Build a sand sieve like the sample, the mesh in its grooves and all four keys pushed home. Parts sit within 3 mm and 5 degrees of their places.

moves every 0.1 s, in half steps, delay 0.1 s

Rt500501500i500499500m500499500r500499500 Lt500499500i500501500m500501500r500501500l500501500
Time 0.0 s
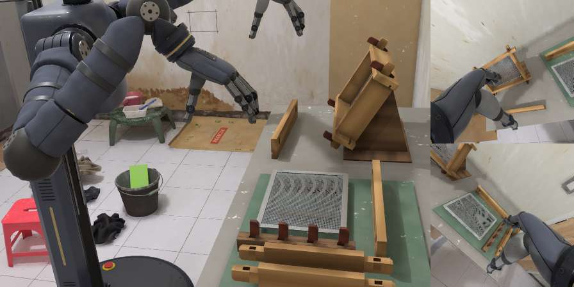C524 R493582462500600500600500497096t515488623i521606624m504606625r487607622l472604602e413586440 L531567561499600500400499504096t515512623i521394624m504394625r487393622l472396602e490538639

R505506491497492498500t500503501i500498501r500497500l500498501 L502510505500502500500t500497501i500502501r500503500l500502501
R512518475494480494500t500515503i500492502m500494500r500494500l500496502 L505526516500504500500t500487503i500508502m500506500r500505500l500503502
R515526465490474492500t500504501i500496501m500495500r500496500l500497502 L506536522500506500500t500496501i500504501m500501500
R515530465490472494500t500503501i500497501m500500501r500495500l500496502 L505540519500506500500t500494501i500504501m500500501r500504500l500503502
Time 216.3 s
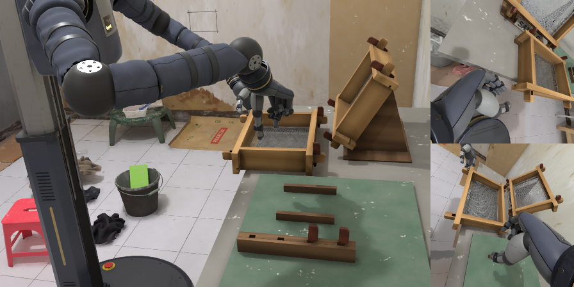C524 R520611510501600500562500579034t515512625i515580625m506543574r490540567l479539560e441562448 L512644622472537411414450506024t515473624i521433625m504434625r487433622l472431609e440579698

R503500458500536500500t500499500i500499500
R504500459500536500500t500504499i500494499m500500498r500500498l500500499
R503500461500536500500t500503500i500498500m500501500r500500499
R503500461500536500500t500503500i500497500
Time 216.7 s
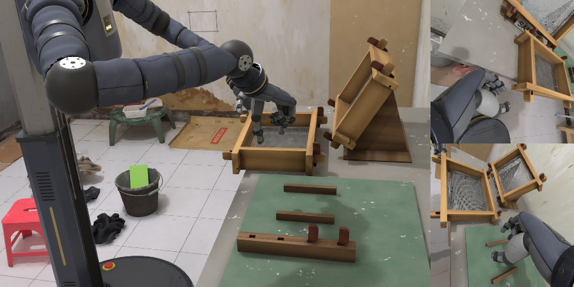C524 R521611500500600500583500556028t515516624i515575625m506543573r490540565l478539559e434558445 L512644621472537411414450506024t515473624i521433625m504434625r487433622l472431609e440579698

R506500460500536500500t500507499i500494499m500500498r500501498l501500498
R505500457500536500500t500501500i500499500m500500501r500500501l500500501
R505502457500536500500t500505500i500496500m500500499r500500499l501500500
R507502458498536499500t500501501i500501501m500500501r500500501l500500501
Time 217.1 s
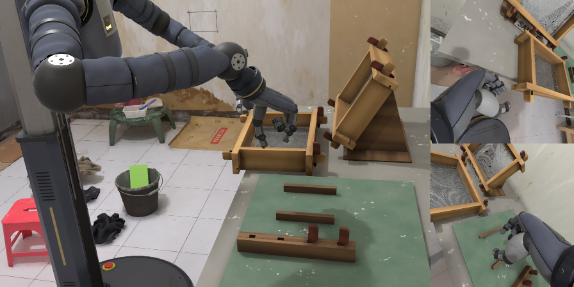C524 R522611492500600501594499535024t515519624i515573625m506544573r490540565l479539559e431557443 L512644622472537411414450506024t515473624i521433625m504434625r487433622l472431609e440579698

R508502461498536499500t500503500i500497500
R506500460499536502500i500499500m500500501r500500501
R503498458499536502500
R501498457500536500500
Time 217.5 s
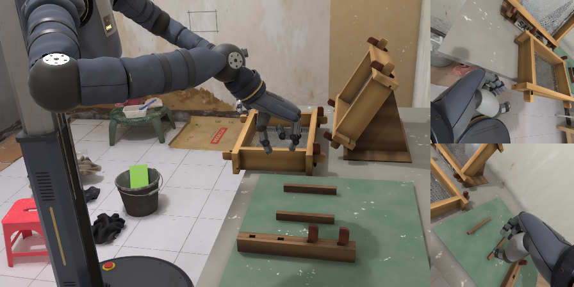C524 R524611484500600500600500508020t515522624i516571625m506544574r490540566l479539559e430557443 L512644622472537411414450506024t515473624i521433625m504434625r487433622l472431609e440579698

R504498459498536499500t500505499i500496499m500500499r500500499
R506498460498536499500t500502500i500498500m500500501r500500501
R506502464500536500500t500503500i500498500m500499500r500500499e506498501
R505506471500536500500t500499501i500500501m500500501r500500501
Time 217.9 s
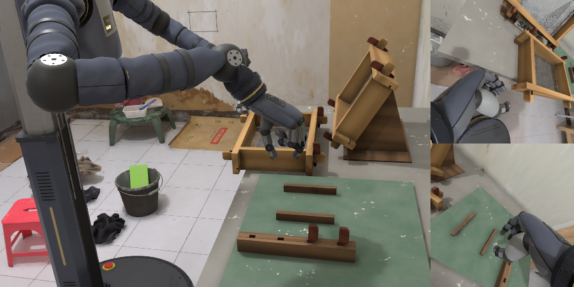C524 R525611474500600500597500478016t515525624i516569625m506543574r490540566l479539559e429556443 L512644622472537411414450506024t515473624i521433625m504434625r487433622l472431609e440579698

R506508473500536500500t500503500i500497500m500500499r500500499
R503510474499536502500t500501500i499500500m500501500r500500501
R503510474499536502500t499500500i499500500
R506510473498536499500t500499500
